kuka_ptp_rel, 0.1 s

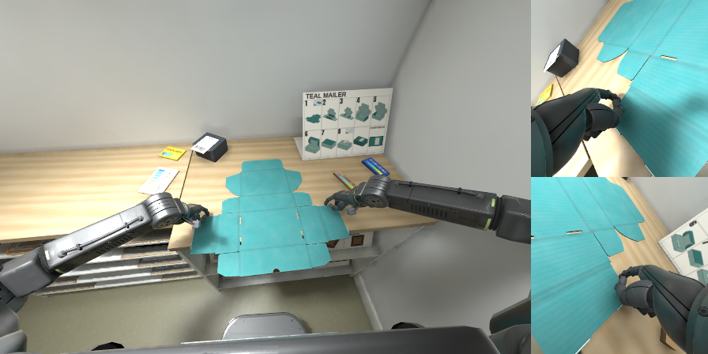R joints 78 69 -108 109 60 -40 32, 459 -290 877, -18 -7 -98, 91 37 -19, 0, tips 27 65 79, 24 93 102, 5 33 54, -8 32 49, -18 32 46. L joints 38 60 -63 120 41 -67 47, 432 215 879, -20 4 -98, -96 21 20, 0, tips 28 -66 80, 24 -92 102, 5 -34 54, -9 -31 49, -19 -31 45. Torso joints 784. Base. Head -3 48. Camera 132 -4 1453, 67 -3 -74, -5 -100 0

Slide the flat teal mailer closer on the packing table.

R: PTP_REL {A1 0.12, A2 0.14, A3 0.03, A4 0.15, A5 0.12, A6 -0.12, A7 -0.10}
L: PTP_REL {A1 0.10, A2 0.09, A3 0.08, A4 0.17, A5 0.16, A6 -0.15, A7 0.00}
